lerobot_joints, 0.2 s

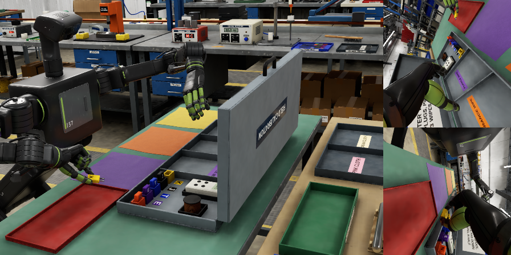R joints 82 96 -83 120 -34 62 59, 342 -267 87, 50 42 -76, -47 87 17, 11, tips 15 29 124, 15 63 125, 7 45 62, -10 43 56, -22 42 51. L joints 100 47 -78 96 106 -65 -46, 524 130 183, 41 1 -91, -2 100 1, 90, tips 15 6 124, 21 -99 126, 4 -100 126, -13 -100 122, -28 -100 105. Torso joints 292. Base. Camera 1185 -1250 679, -42 84 -34, 90 44 -5
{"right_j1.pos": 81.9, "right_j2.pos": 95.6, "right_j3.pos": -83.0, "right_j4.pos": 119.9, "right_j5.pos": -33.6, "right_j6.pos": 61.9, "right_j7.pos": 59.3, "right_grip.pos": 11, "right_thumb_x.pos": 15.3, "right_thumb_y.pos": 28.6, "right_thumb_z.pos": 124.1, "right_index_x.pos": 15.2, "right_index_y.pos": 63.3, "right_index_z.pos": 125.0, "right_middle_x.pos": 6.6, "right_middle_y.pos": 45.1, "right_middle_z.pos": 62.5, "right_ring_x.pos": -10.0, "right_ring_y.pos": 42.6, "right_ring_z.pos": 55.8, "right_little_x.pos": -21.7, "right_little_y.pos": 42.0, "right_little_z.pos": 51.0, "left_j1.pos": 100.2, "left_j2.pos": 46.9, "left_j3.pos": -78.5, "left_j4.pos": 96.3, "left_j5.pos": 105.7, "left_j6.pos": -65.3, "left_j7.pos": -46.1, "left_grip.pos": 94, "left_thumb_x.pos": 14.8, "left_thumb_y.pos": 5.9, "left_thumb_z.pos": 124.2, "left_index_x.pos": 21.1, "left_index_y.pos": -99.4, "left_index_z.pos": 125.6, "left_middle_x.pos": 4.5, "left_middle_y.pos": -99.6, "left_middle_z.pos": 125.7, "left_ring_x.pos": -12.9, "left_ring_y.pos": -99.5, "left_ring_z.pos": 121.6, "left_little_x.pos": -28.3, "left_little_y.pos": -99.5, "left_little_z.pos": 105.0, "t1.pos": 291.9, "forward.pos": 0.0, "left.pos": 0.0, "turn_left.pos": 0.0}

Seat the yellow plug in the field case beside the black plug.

{"right_j1.pos": 82.0, "right_j2.pos": 88.5, "right_j3.pos": -81.2, "right_j4.pos": 115.4, "right_j5.pos": -33.2, "right_j6.pos": 64.8, "right_j7.pos": 69.4, "right_grip.pos": 0, "right_thumb_x.pos": 17.0, "right_thumb_y.pos": 45.9, "right_thumb_z.pos": 118.9, "right_index_x.pos": 18.0, "right_index_y.pos": 45.9, "right_index_z.pos": 119.0, "right_middle_x.pos": 6.6, "right_middle_y.pos": 45.2, "right_middle_z.pos": 62.4, "right_ring_x.pos": -10.1, "right_ring_y.pos": 42.8, "right_ring_z.pos": 55.5, "right_little_x.pos": -21.1, "right_little_y.pos": 41.3, "right_little_z.pos": 51.3, "left_j1.pos": 100.1, "left_j2.pos": 46.9, "left_j3.pos": -78.5, "left_j4.pos": 96.2, "left_j5.pos": 105.8, "left_j6.pos": -65.3, "left_j7.pos": -46.2, "left_grip.pos": 94, "left_thumb_x.pos": 14.9, "left_thumb_y.pos": 5.2, "left_thumb_z.pos": 124.2, "left_index_x.pos": 21.0, "left_index_y.pos": -98.5, "left_index_z.pos": 125.6, "left_middle_x.pos": 4.5, "left_middle_y.pos": -99.8, "left_middle_z.pos": 125.7, "left_ring_x.pos": -12.8, "left_ring_y.pos": -99.2, "left_ring_z.pos": 121.5, "left_little_x.pos": -28.2, "left_little_y.pos": -99.7, "left_little_z.pos": 105.1, "t1.pos": 291.9, "forward.pos": 0.0, "left.pos": 0.0, "turn_left.pos": 0.0}
